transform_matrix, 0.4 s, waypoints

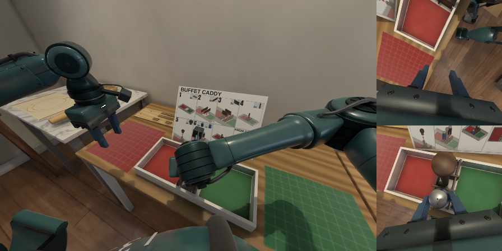R 350 58 135, 48 12 -87, 23 -97 0, 47. L 344 302 242, 0 0 -100, -100 0 0, 51. Base. Camera 114 17 500, 78 16 -61, 20 -98 0
right matrix: 0.843 0.235 0.484 0.350 0.202 -0.972 0.120 0.058 0.499 -0.004 -0.867 0.135; gripper: 0.047
left matrix: -0.003 -1.000 0.004 0.344 -1.000 0.003 0.000 0.302 0.000 -0.004 -1.000 0.242; gripper: 0.051
base: 0.000 0.000 0.000

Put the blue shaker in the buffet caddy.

right matrix: 0.842 0.236 0.485 0.351 0.202 -0.972 0.122 0.060 0.500 -0.005 -0.866 0.135; gripper: 0.041
left matrix: -0.003 -1.000 0.004 0.344 -1.000 0.003 -0.001 0.303 0.001 -0.004 -1.000 0.242
